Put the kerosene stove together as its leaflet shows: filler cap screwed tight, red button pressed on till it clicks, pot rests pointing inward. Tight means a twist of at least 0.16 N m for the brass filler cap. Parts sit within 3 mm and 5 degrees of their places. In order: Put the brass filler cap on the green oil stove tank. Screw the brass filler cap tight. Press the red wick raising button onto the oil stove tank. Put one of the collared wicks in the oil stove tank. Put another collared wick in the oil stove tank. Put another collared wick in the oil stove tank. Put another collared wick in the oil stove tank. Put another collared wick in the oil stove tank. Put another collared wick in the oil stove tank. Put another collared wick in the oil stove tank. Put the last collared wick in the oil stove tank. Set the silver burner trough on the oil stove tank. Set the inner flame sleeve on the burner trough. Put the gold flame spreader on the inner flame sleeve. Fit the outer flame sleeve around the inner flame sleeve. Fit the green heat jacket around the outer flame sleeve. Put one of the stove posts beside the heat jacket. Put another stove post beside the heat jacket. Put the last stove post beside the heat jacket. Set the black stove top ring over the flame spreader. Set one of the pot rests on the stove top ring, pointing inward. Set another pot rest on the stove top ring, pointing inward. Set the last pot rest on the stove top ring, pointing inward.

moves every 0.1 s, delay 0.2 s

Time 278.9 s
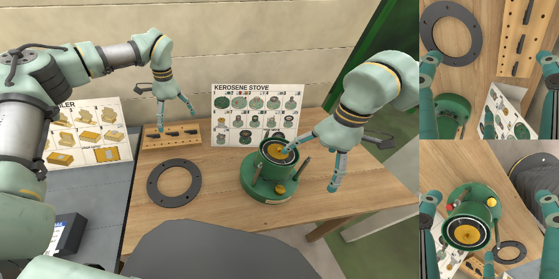C545 R572595322500600500415500448142t500418647i571540647m429540647e625537276 L463599382500600500433500574142t500582646i571459646m429459646e412539332

hold
hold
hold
R492501497t500505500i496498500m504498500 L497501495500502500500t500494500i495503500m505503500
R482503495t500512500i490494500m510495500 L493505490500506500500t500488500i489506500m511506500
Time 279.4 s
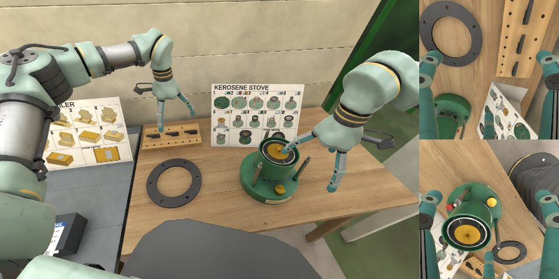C545 R572595322500600500415500448142t500418647i571540647m429541647e625537275 L463599382500600500433500574142t500582646i571459646m429459646e412539332

R465508492500499500500t500512500i490494500m510495500 L484513481500512500500t500488500m510506500
R449511490500498500500t500510500i491495500m509495500 L477521473500517500500t500490500i490505500m510506500
R437514488t500506500i491495500m509495500 L469531465500522500500t500494500i490506500m510506500
R431516489500498500500t500505500i490495500m509495500 L466540460500525500500t500495500i490506500m510506500
R430517492500498500500t500505500i490495500m509495500 L466548459500526500500t500495500i490506500m510506500
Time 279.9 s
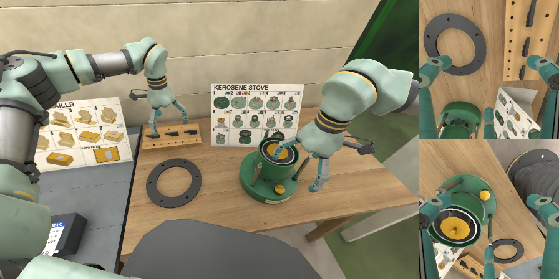C545 R557599320500600500416500447117t500433647i557533647m442533647e618539285 L456606375500600500448500585115t500566647i556467647m444468647e402542328

R430517494500497500500t500506500i490495500m509495500 L468553462500525500500t500494500i490506500m510506500
R430518498t500507500i490494500m509495500 L473558467499521500500t500492500i490506500m510506500
R431518503500498501500t500508500i490494500m509495500 L478561472500517500500t500491500i490506499m510506499
R432518509500498501500t500508499i490494496m509494498 L485561479500512500500t500491500i490506494m510506494
R433518515501497501500t500508500i490494492m510494494 L490556486500509500500t500491500m509505493
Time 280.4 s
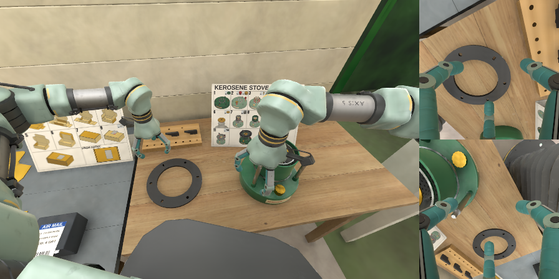C545 R527607319501600500417500444089t500443647i542525647m456526647e595546305 L443630360500600500480500598085t500556647i541476647m459476647e388554319

R436519521t500508500i496497496m509495492 L496543492t500492500i495503494
R440522527501498501500t500510498i497498496 L498529495t500489495m502501497
R446530529500498501500t500512493m502499497 L500515497t500493496i499501500m501500500
R452539527t500503500i495497497m504498499 Lt500495500i494503498m506503498
R461550522501498500500t500510500i487493494m513493495 Lt500499499i500500499m500500499
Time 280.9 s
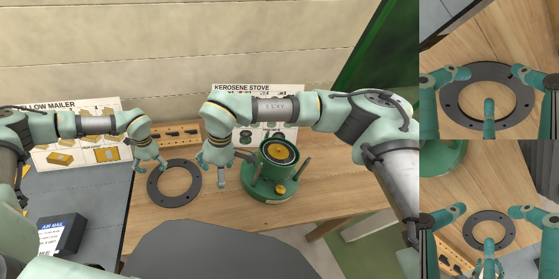C545 R500616329500600499419500441062t500458644i533519640m468519639e569552314 L440648357500600500488500599061t500541643i533481640m468481640e387563318

R471558517t500503497i501500500m499500500 Lt500496498i499501500m501501500
R482560511t500509495i495497499m505497498 Lt500492497i494503499m506503499
R490556506t500512494i491495497m509494497 Lt500499498i502499500m498499500
R496544502501500501500t500498498i505503501m495503501 Lt500500497
R499530500
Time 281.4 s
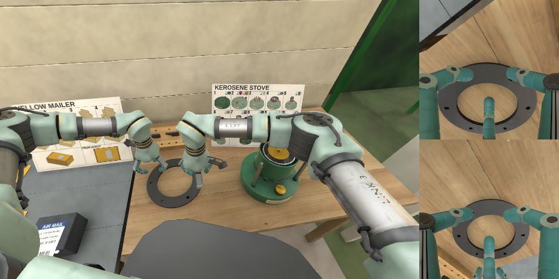C545 R487640337501600499420500440042t500469640i525514637m475514637e553568315 L440648357500600500487500599050t500535642i528484639m473484639e388563318

R500515500 Lt500501498
R501506499
hold
hold
hold
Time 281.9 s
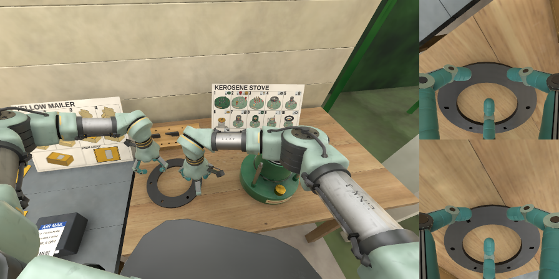C545 R487648337500600500420500440058t500463639i532519639m468519639e552573314 L440648357500600500487500599058t500537639i532481639m468481639e387563318

hold
hold
hold
L502498499
R502498498
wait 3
R497505497 L498505497
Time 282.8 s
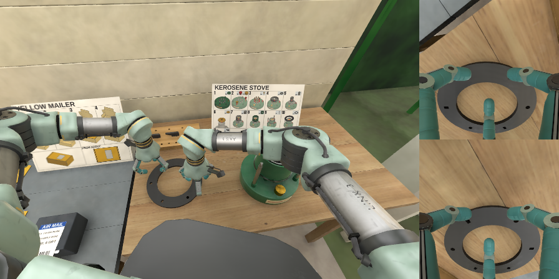C545 R487648337500600500420500440058t500463639i532519639m468519639e552573314 L441648357500600500487500599059t500538639i533481639m468481639e388563318

R495512496 L495511496
R495520495 L495519496
R497523496 L497522497
R499520498 L499520498
R500515499 L500514498
R501508499 L501507499
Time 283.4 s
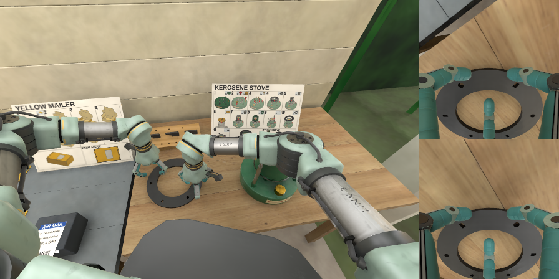C545 R486655336500600500420500440058t500463639i532519639m468519639e550579313 L439655356500600500487500599059t500538639i533481639m468481639e388567318

hold
hold
Rt500502498i496498495m504498495 Lt500498499i496502495m504502495
Rt500506494i496498494m505497494 L500500498t500495494i495502494m504502494
R501500499i496498495 Lt500495494i496502495m504502495
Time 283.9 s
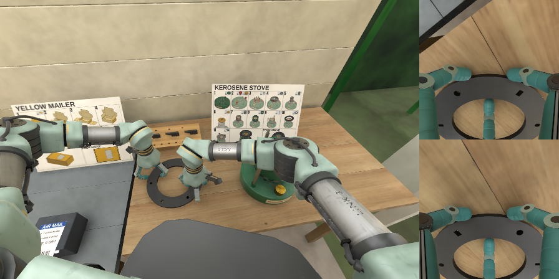C545 R485658336500600500420500440058t500463639i532519639m468519639e549580312 L439658356500600500487500599058t500537639i532481639m468482639e388568318

Rt500502498i501501501m504498498 L501500499t500498498i501499501m504502497
Rt500496504m501499500 Lt500502504i499501500m501501500
R501500499t500500503i494497498m505497498 L501500499t500499504i494503498m505503499
Lt500498502
R501501499t500504498i493496495 Lt500495498i494503497m505503498
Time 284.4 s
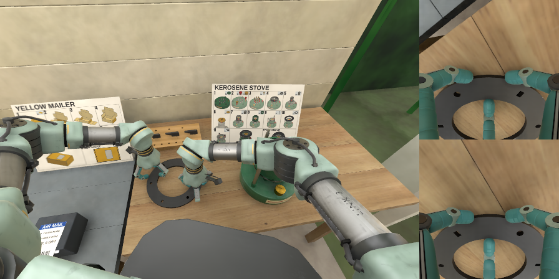C545 R485658336500600500420500440051t500466636i531517636m472516633e549580312 L439658356500600500487500599051t500535636i530483635m473484633e388568318

Rt500504498m505497498 L501501498i495501497
Rt500504498i494499497m506496497 Lm505504497
R501499499t500505498i493500498m507495497 L501499498t500495498i494500498m506504497
Rm508495497
R501498499t500506498i492500498m509494497 L501498499t500494497i493501498m507506497
R501497499t500507497i491499497m509493495 L501497499
Lt500492497i491501497m509507496
R500497499t500508496i490499496m511492494
Ri488495494m514492494 Lt500493497i489504495m513507495
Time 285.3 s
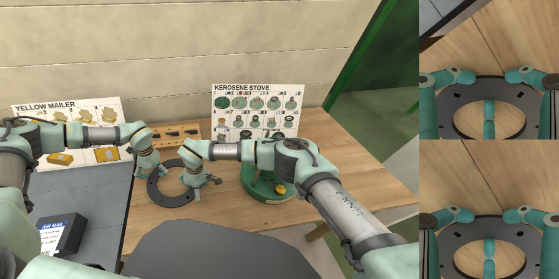C545 R486659336500600500420500440045t500469635i526513632m472516633e550580312 L439658356500600500487500599046t500532635i526487632m472484633e388568318

Rt500507496i488495494m515492493 L502497498t500493496i489505495m514508494
Rt500508495i487495493 Lt500492495i488505494m515508493
Rt500509495i487498494m517491492 Lt500491495i488503494m516508492
Li488501494m517509491
R499494499t500510495i486499494m518490491 L502494498t500490495i487501494
R499489499t500511494i485499493m519489490 L502489498t500489494m518510490
R500480499 L503480499t500488494i486501493m519511490
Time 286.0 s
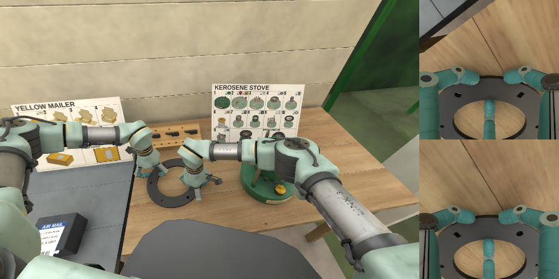C545 R486658336500600500420500440043t500469635i525509631m472516633e550580312 L439658356500600500487500599044t500532635i525490632m471484633e388568317

R500471498t500511494i491497495m519488488 L504471499e498485501
R501462498500498500500i498498499m519487488 L505463499t500488494i485501493m520512488e497479501
R504456500 L507456498500501499500i495503497m520513487
R508452500500497500500 L510453497500500499500
R512451500500496501500 L514451497
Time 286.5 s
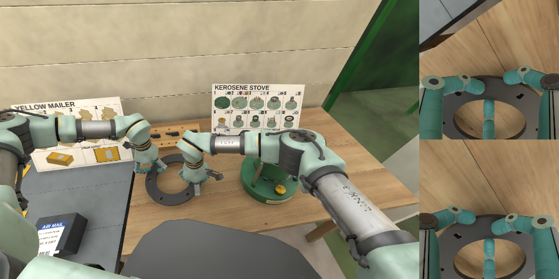C545 R487647336501600500419500441034t500470634i510507625m472516634e552573314 L439647356500600500486500599035t500531635i511492625m472483634e386562317

R517452501500495501500 L519452497500499500500
R521454502500495501500 L522454496500498500500
R524456503500495500500 L526456496500498500500
R527458503500494500500 L528457495500498500500
R530460503500493500500 L531459495500497500500
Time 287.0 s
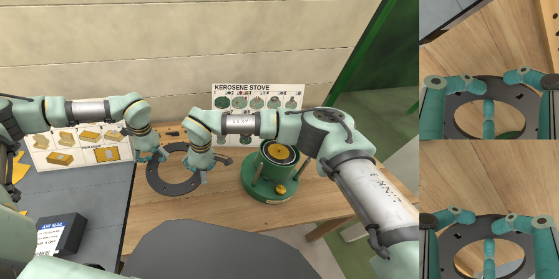C545 R494628337500600500422500438034t500470634i510507625m472517634e561559315 L446628355500600501482499598035t500531635i511493625m472483634e387553318

R533462503500493501500 L534462495500497500500
R536464504500493501500 L537464494499497499500
R538467504500493501500t500510495i500500501m520486486 L539467494499496499500
R539469505501492500500 L540468494500496499500
R540470505501492500500 L541470494500496500500
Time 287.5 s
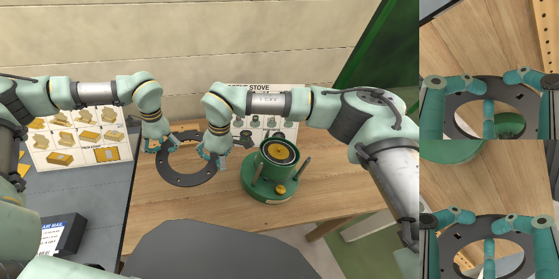C545 R508614339500600500427500432034t500470634i511507625m472517634e574548313 L459614353500600500475500597035t500531635i511493625m472483634e395546324

R542472505500492500500 L542472494500496500500t500490495i500500501m520513486
R543474505500492501500 L544474493500495500500
R544476505500491501500 L545476493500495499500e538486516
R544478505500491500500 L545477493500495499500
R544479506500491500500 L546478494500495499500
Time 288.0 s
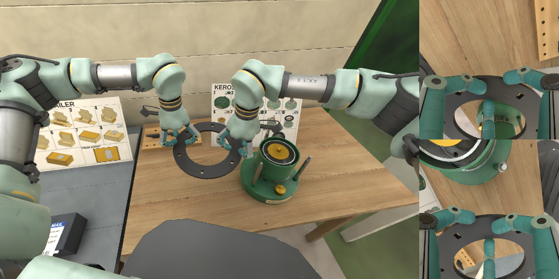C546 R526603341500600500433500425034t500470634i511507626m472517634e588540307 L476603351499600500466500594035t500531635i511493626m472483634e409541331

R545480506500491500500 L546480493500495499500
R545481506500491500500 L547481493500495499500
R545482506501491500500 L547482493501495499500
R545484505501492500500 L547483493501495499500
R546485505500491501500 L548485493501494499500
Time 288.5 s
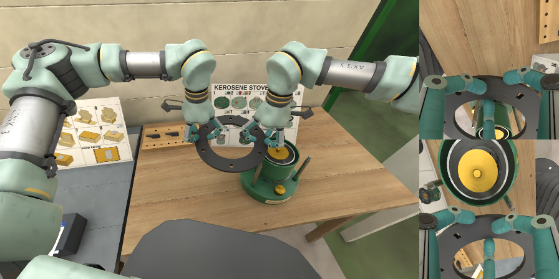C545 R545596344500600500442500419034t500469634i511507626m472516634e599534299 L494596348500600500456500590035t500531635i511493626m472483634e425536335

R546487506500491500500 L548486493500494499500
R546489506500491500500 L549488493500494499500t500490496m521513485
R546491506500491500500 L548492493500495500500
R545495506500491500500 L548496493500495499500
R544502506500491500500 L547502493501495499500
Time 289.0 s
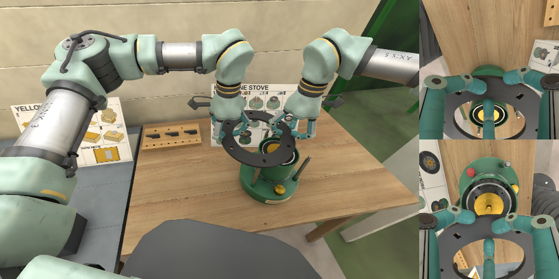C545 R565592347500600500451500413034t500469634i511507626m472516634e609531291 L514592346499600500447500585035t500531635i511493626m472483634e444534337

R542510505501491500500 L545510494501495499500
R535520504501492500500 L538520494501496499500
R525530503 L529530496500497499500
R515533502500496500500 L518533497
R505529500 L508529498
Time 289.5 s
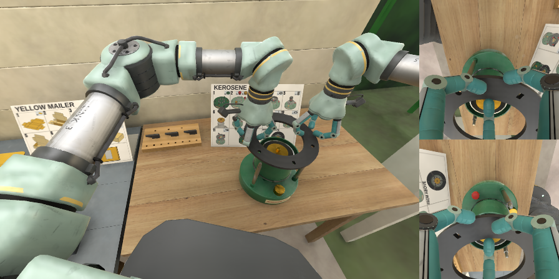C545 R582598350500600500459500409034t500469634i511507626m472516634e614534287 L531598344499600500439500579035t500531635i511493626m472483634e461538336

R500519499t500510496m520486485 L502519498501501499500
R497509498
hold
hold
L499498499
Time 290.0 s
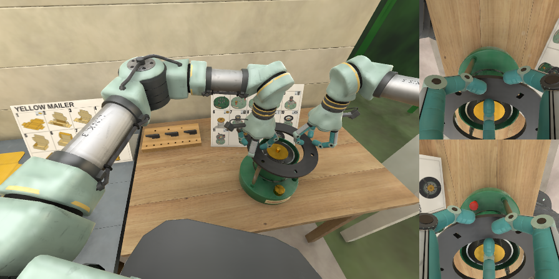C546 R585607350500600500460500408034t500469635i511507626m472516634e616540287 L534607343499600500438500578035t500531635i511493626m472483634e464544336

hold
hold
R495497499 L496498500500502499500
R494497499500499500500 L495498501500503499500
R494497498 L495497501
R495497498
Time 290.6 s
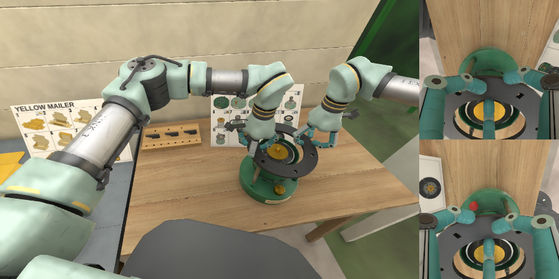C545 R584607350500600500460500408034t500469635i511507626m472516634e615540287 L534607343500600500438500579035t500531635i511493626m472483634e463544337

R496497498500499501500
R497498499 L499498499
R497499499 L499500499t500490496m522513484
R497501499 L499502499
R497503499 L498503499
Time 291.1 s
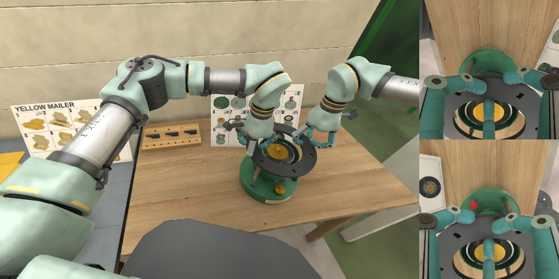C545 R584607350500600500459500409034t500469635i511507626m472516634e615540287 L533607344500600500439500579035t500531635i511493626m472483634e463544337

R497504498 L498504499
R497504498 L498504499
R497504498 L499504498
R497504499 L499504498
R498503499 L499504498
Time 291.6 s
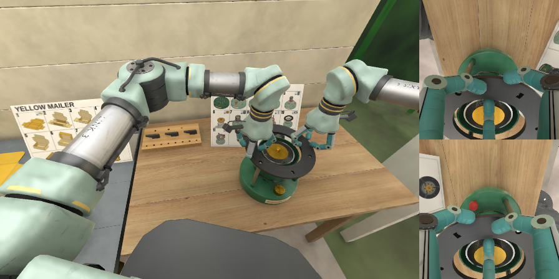C545 R584610350500600500459500409034t500469635i511507626m472516634e616541287 L533609344500600500439500579035t500531635i511493626m472483634e463546337

R498501499
hold
Rt500510496m520486484
hold
hold
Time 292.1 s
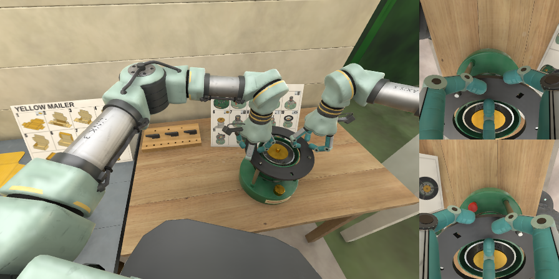C545 R584611350500600500459500409034t500469635i511507626m472516634e616542287 L533611344500600500439500579035t500531635i511493626m472483634e463547337

Rt500505498m511492493 L499497499t500495498m512507493
Rt500501500m500500501 Lt500500499m501500500
R498496498t500498502i501501500m499501502 L499496499t500502502i501499500m499499502
Rt500497503i503502500m497502504 Lt500503503i503498500m497498504
R498496498t500495505i507504501m495503506 Lt500504506i507496502m495497507
R499496499t500492508i516509512m493504509 L498496499t500507509i516491513m493496510
R499491499t500494505i519510515m496503505 L499490499t500506505i519489516m496498505
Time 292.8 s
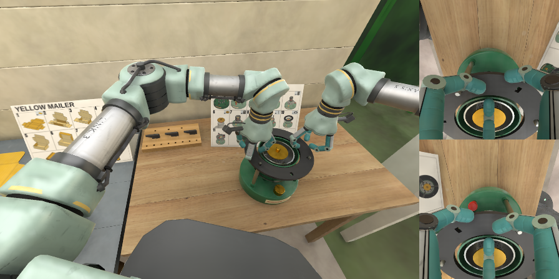C545 R583611350500600500460500408041t500466638i513508626m469518638e616542287 L533610344500600500440500580042t500535639i514492626m469482638e463547337

R499484499t500497502 L498482499t500503501
R498474496i510505506 L496473499i510495506
R496468491t500500499i505503503 L491468499t500500499
R492464478i503502502 L478474500i503499501
R487465463t500500499i502501501 L463485501500501500500
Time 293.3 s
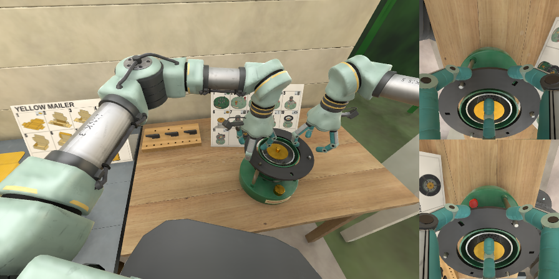C545 R583604349499600500460500408063t500460643i533519642m465520643e616538286 L532603344500600500440500580063t500539643i533481642m465480643e462542337

R482469450t500499500 L446498502t500501500
R479476444 L435506503
R480486446 L428511503500501500500
R483496454 L426512503
R488505468 L427512503
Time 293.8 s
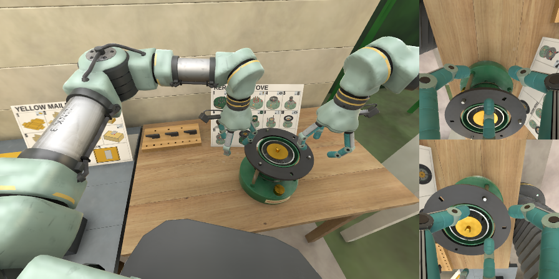C545 R576592330500600501460501408065t500459643i535520642m465520643e622531277 L511601346501600501441500581064t500540643i535480643m465480643e440540338

R493509482 L427512503499501500500
R497508492 L428512503
L427512503
L427512502500501501500
L427512502500502501500
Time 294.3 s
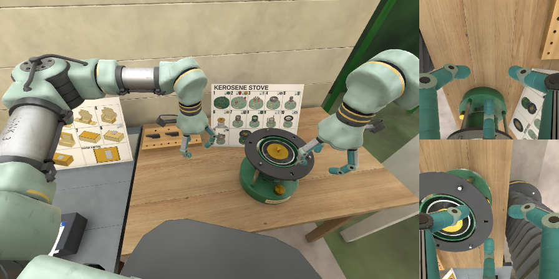C545 R574595322500600500460500408065t500459643i535520642m465520643e625533274 L480607348501600500442501582064t500540643i535480643m465480643e411544332

L427512502
L428512503500501500500
L431514502500501500500
L437519502
L451528501
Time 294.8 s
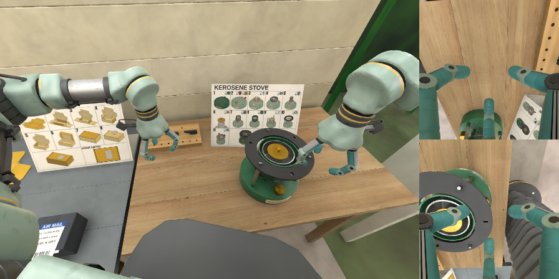C545 R574595322500600500460500408065t500459643i535520642m465520643e625533274 L449613350501600500444500583064t500540643i535480643m465480643e386547318

L466536501
L481534500
L491526500
L498514499
hold
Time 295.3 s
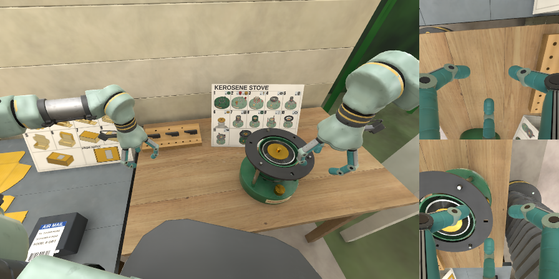C545 R574595322500600500460500408065t500459643i535520642m465520643e625533274 L435626352501600500444501583064t500540643i535480643m465480643e378553311

hold
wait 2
Li501499500
Lt500506502i505497502m495497502
Lt500519506i517490506m483491506
Lt500531505i524486505m476486505
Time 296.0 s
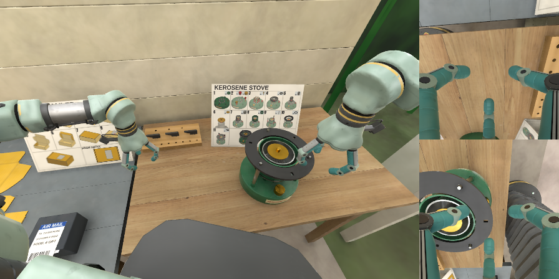C545 R574595322500600500460500408065t500459643i535520642m465520643e625533274 L435628352500600500444500583065t500541643i535480643m465479643e378554311

Lt500533502i529483502m471483502
Lt500520499i522487498m478488498
Lt500511498
Lt500506498
hold
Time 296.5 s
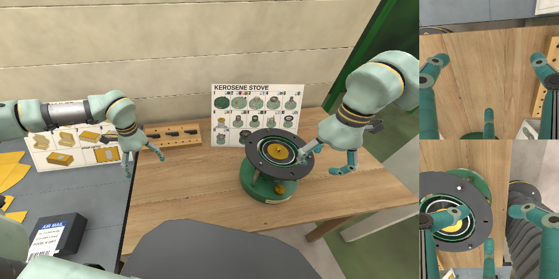C545 R574595322500600500460500408065t500459643i535520642m465520643e625533274 L435628352500600500444500583141t500578648i568461647m432461647e378554311

Lt500501499
Lt500499500 B500500498
B499497488
B497492470
B496487454
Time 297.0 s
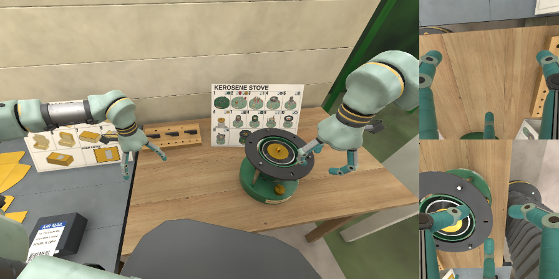C545 R574595322500600500460500408065t500459643i535520642m465520643e626533273 L435628351500600500444500583142t500582646i571459646m429460646e380554312

B495485445
B495485446
R500499498 B496487455
B497492471
L495501500 B499497486
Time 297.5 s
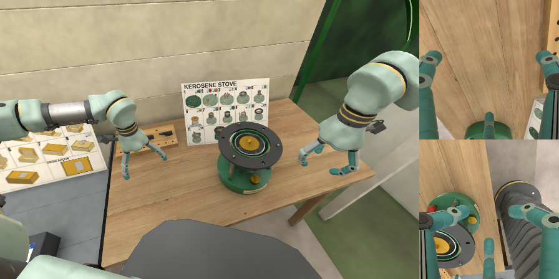C545 R574595322499600500460500408065t500459643i535520642m465520643e625533272 L435627351500600500444500583142t500582646i571459646m429460646e379554312

B503498484
B506496468
B508494451
B509492444
B509492447
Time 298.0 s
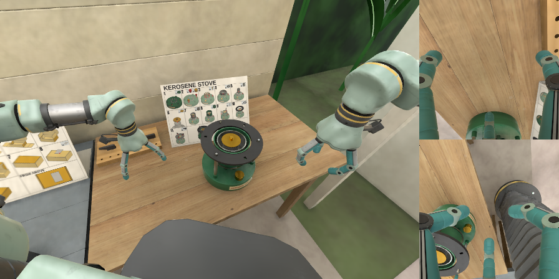C545 R574594323500600500460500408065t500459643i535520642m465520643e629533272 L436628352501600500444501583142t500582646i571459646m429460646e383554314

B507494458
B504497475
hold
hold
hold
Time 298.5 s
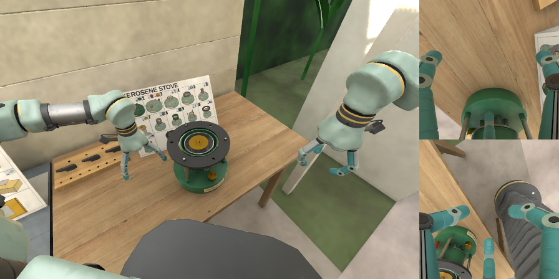C545 R573595322499600500460500408065t500459643i535520642m465520643e624533274 L434628351500600500444500583142t500582646i571459646m429460646e376554310

hold
hold
hold
hold
hold
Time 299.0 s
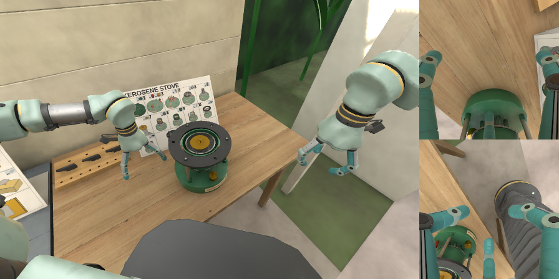C545 R574595322500600500460500408065t500459643i535520642m465520643e625533274 L435628352500600500444500583142t500582646i571459646m429460646e378554311

hold
hold
hold
hold
L493499504t500491500i492505500m508504500
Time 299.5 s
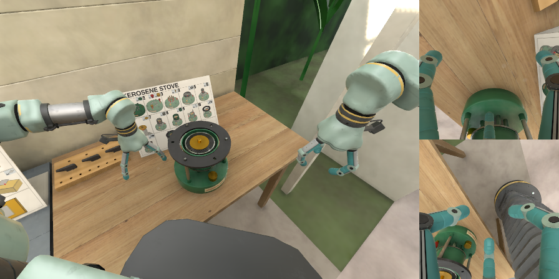C545 R574595322500600500460500408065t500459643i535520642m465520643e625533274 L435628352500600500444500583142t500582646i571459646m429460646e378554311

L483501510t500487500i489506500m511506500
L466503520i490506500m511506500
L451505529t500492500i490506500m510505500
L441505536t500494500i490506500m510506500
L437506540t500495500i490506500m510506500
